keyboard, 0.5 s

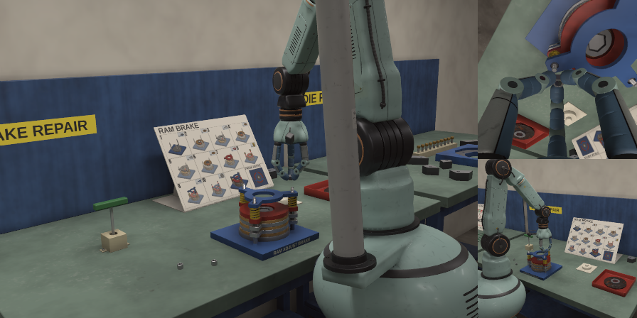R 131 318 1238, 0 100 0, -79 0 61, 8, tips 0 -10 146, 11 7 146, -11 6 146. Base. Camera 491, -1 21 98, 100 3 0

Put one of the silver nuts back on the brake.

> d2 f5 x8
